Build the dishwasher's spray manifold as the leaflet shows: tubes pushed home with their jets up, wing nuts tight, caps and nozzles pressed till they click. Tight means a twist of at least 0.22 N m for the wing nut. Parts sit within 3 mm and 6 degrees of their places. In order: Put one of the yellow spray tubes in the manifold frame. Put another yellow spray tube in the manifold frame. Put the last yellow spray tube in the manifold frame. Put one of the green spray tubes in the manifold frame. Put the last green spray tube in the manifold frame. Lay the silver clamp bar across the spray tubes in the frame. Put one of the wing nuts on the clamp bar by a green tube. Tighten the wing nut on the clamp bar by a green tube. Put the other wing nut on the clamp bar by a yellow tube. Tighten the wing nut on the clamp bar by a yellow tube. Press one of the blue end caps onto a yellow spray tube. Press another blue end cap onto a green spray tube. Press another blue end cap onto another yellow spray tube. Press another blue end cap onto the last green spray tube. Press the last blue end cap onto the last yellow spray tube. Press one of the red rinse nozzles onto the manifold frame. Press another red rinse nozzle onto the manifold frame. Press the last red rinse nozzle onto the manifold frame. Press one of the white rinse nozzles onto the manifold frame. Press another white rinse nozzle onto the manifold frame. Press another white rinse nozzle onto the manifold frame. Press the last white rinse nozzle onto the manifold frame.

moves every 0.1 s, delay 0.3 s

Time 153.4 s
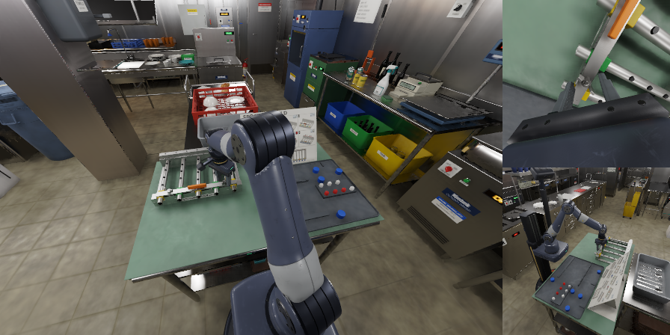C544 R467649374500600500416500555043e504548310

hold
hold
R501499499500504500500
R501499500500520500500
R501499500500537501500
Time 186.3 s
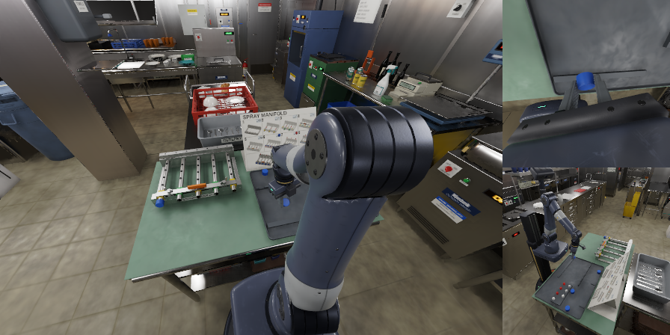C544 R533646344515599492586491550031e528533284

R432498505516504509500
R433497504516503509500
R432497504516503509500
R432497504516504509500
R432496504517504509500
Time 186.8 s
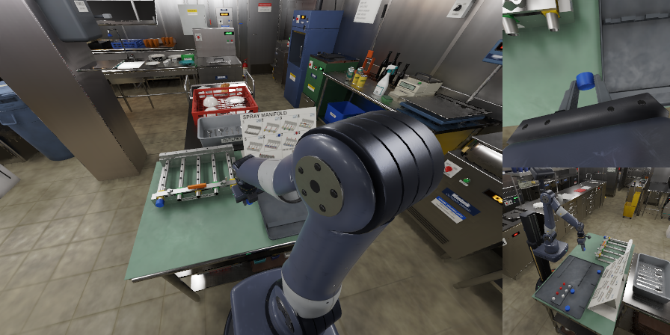C544 R493645346500597524591490540031e524532277

R432496503517503508500
R433496504516503508500
R435496504516503509500
R438496503515503508500
R444497502514503507500
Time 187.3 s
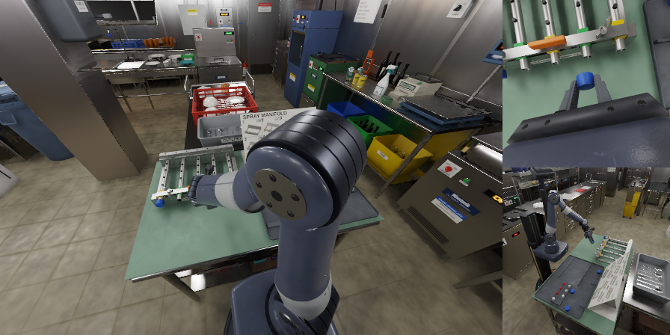C544 R457643347490585552595493531031e511535280

R456500502512502506500
R470505502508501505500
R484510501
R494513500502500501500
R500511500
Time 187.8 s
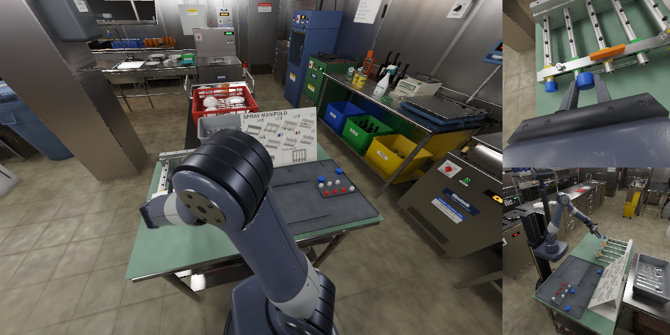C544 R426642348483567572597499524031e491542282

R501508500
R501505500
R501505500
hold
hold
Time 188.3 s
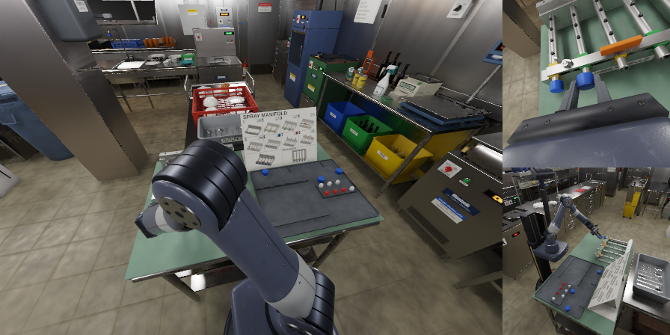C544 R421648348482564575597500523031e484547284

R502499499
hold
hold
hold
hold
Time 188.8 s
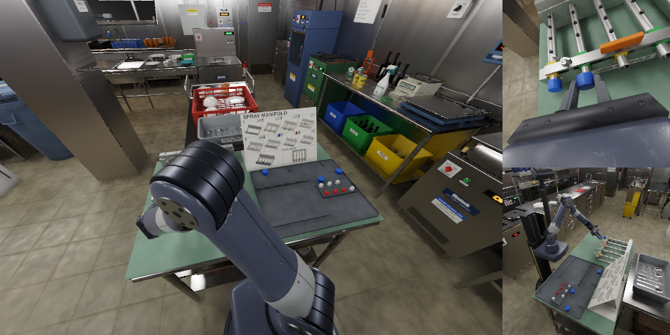C544 R421649348482564575597500523031e483547284

hold
R502499501
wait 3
R501501500
R501503500
R501505500
R501505501
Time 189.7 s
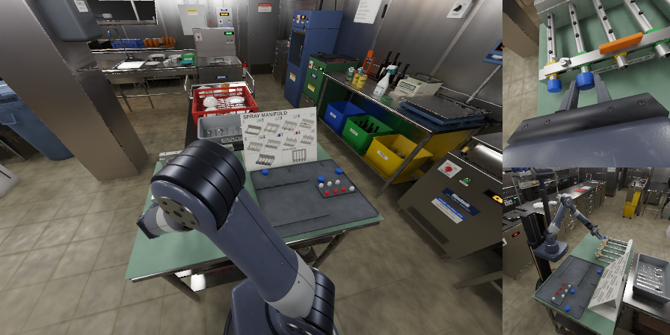C544 R422649348482564575597500523031e483547284

R501505501
R501505500
R501505500
R501505500
R501505501
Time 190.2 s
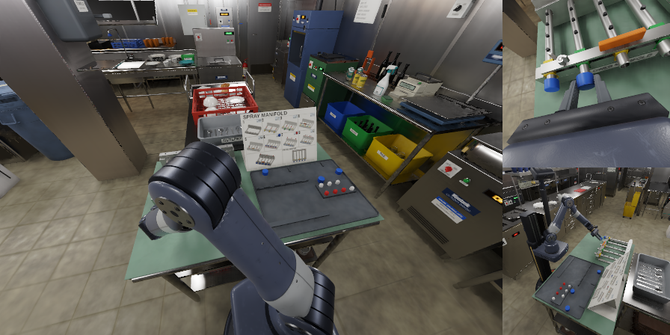C544 R422652349482564575597500523031e482548285

R501505501
R501504502
R501504502
R500503503
R500502504
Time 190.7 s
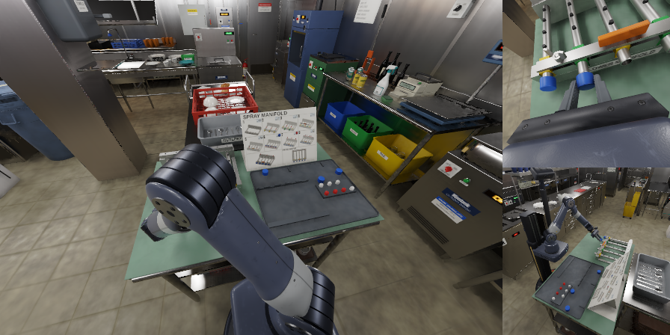C544 R422655349482564575597500523031e480550286

R500500505
R500499506
R499499506
R500499506500500500500
R500499506
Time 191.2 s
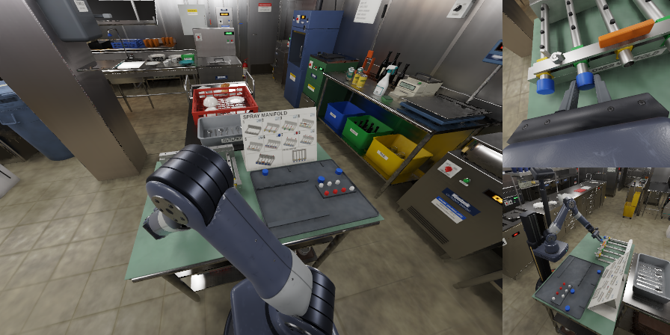C544 R421657351482564575597500523031e478551287

R500499505
R501499504
hold
R501499503
hold
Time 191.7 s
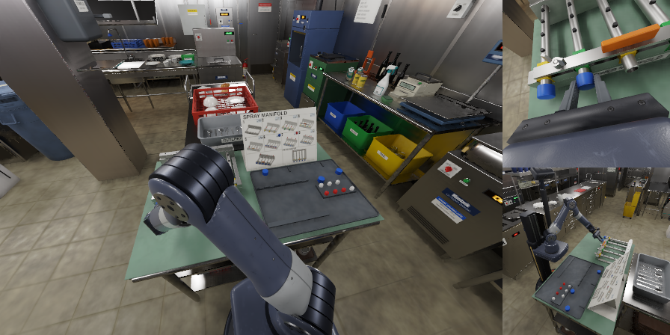C544 R420657354482564575597500524031e478552289

hold
R501500500500500500500
hold
hold
hold
R501499500
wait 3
R501499500500500500515
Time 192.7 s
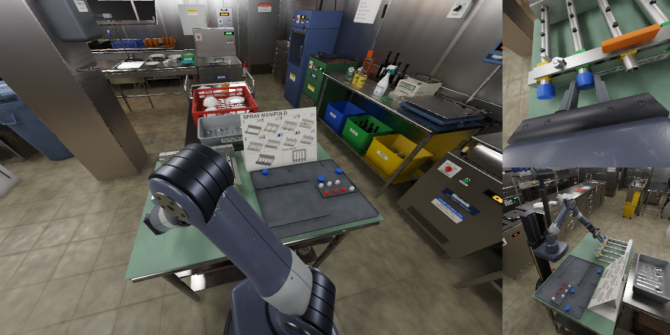C544 R420657354482564574597500524031e478552289

R501499500500500500513
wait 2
R501497499
R502488498
R503478496
R503471496
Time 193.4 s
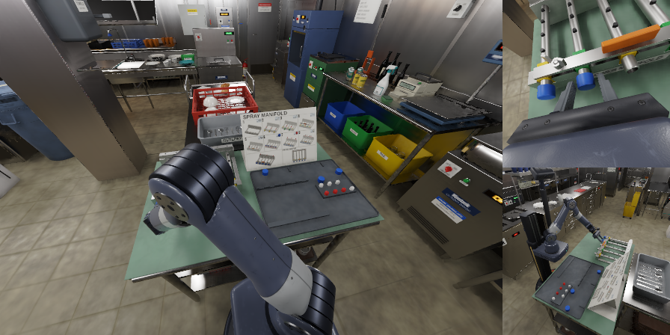C544 R420656354482564574597500524044e478552289

R504472497500500499503
R512478501499499497500
R523486505498497494495
R538493510497495491500
R550498514495493488500
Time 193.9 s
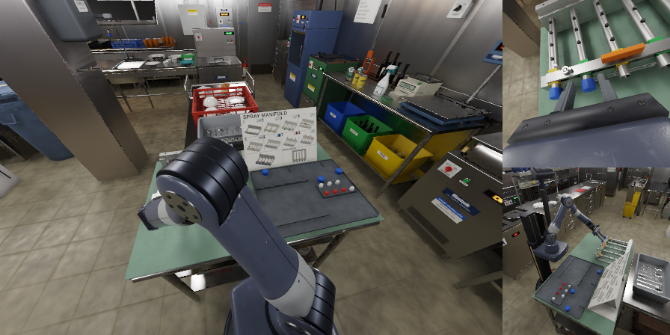C544 R421647352482564574597500524044e485546285

R559501516494492485500
R562501516494492484500
R565501517494491483500
R563502517493491483500
R564502517493491483500
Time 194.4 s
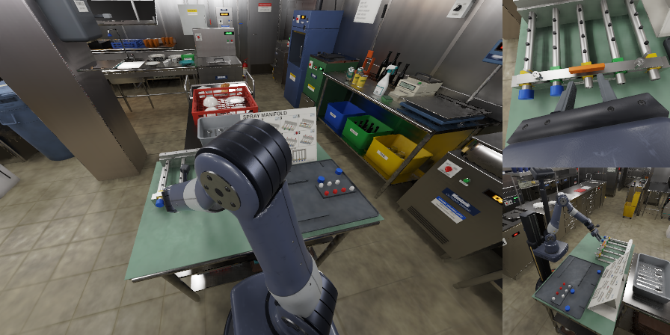C544 R442642358487572568592484535042e499539286

R563501517494491483500
R564501517494491483500
R565501517494491483500
R565501517493491483500
R565501518493491483500
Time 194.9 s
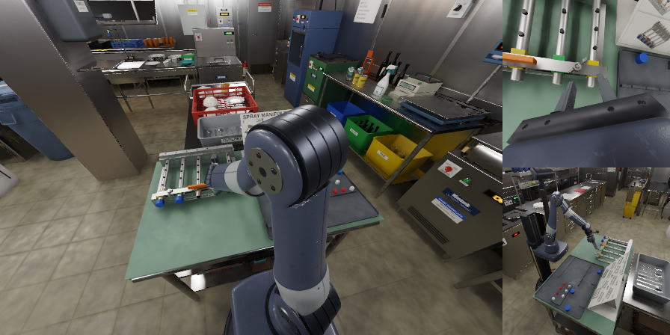C544 R473643367499581559578464551042e513536287

R565500519492491484500
R564500518492491484500
R565500518491490484500
R564501517490490485500
R565501517490490486500
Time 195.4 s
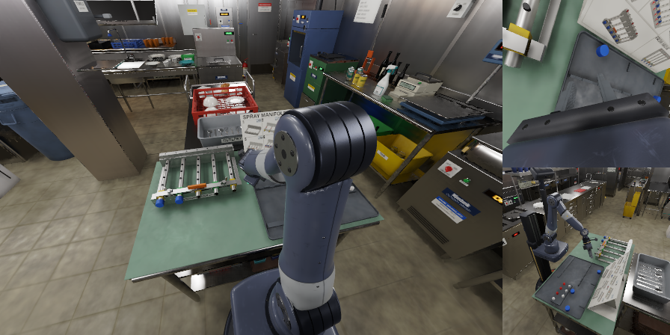C544 R511644378516586549552451569042e521536292

R564500517489490487500
R564500518488490487500
R562500519488490487500
R563500518488490487500
R564500517488490486500
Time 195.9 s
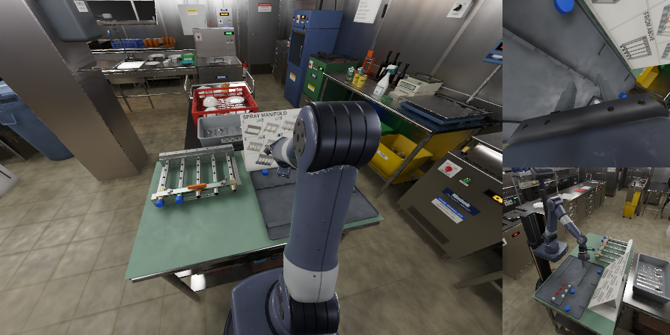C544 R545645388531588537525455586042e529539301

R565500517488490486500
R564499517488490487500
R564499517488490487500
R563499517489490487500
R558500517490491488500
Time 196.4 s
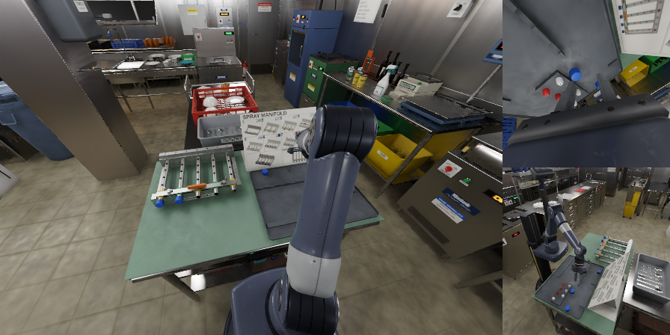C544 R579645398545586525498473596042e540547315

R550503515491492489500
R535509511493494492500
R521513507496497495500
R509516503499499497500
R502516501
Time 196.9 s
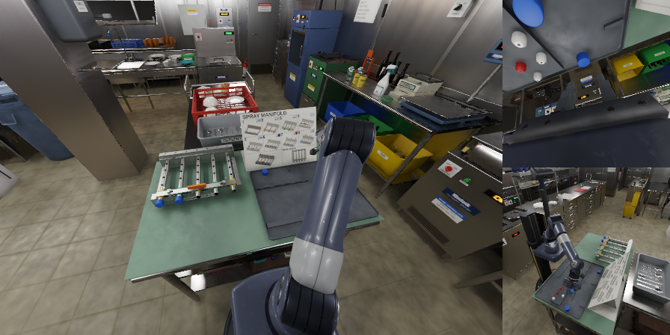C544 R611646407559579517478495597042e552559327

R499512500
R499507500
R499505499
R499505499
R500503499
